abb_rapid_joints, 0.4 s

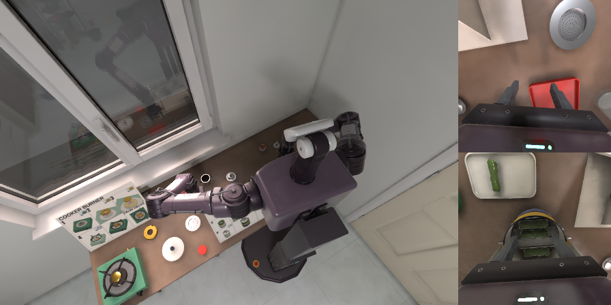R joints 62 43 -102 109 -66 -29 139, 332 -148 882, 0 0 -100, -24 97 0, 73. L joints 72 71 -121 94 -42 -9 106, 349 409 840, 0 0 -100, 9 100 0, 66. Torso joints 880. Base. Camera -168 274 2118, 51 -10 -85, -33 -94 -8
T_ROB_R: MoveAbsJ [62.2,42.7,-101.8,109.2,-66.4,-29.0,138.7], vmax, fine, tool0;
T_ROB_R: g_MoveTo 72.6;
T_ROB_L: MoveAbsJ [72.4,70.8,-121.3,94.5,-42.4,-8.9,106.1], vmax, fine, tool0;
T_ROB_L: g_MoveTo 65.6;
Set_torso [879.6];
Set_base [0.0,0.0,0.0];

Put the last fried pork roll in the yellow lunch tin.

T_ROB_R: MoveAbsJ [64.8,45.6,-100.0,117.8,-72.5,-28.4,141.8], vmax, fine, tool0;
Set_base [-0.2,0.0,0.0];
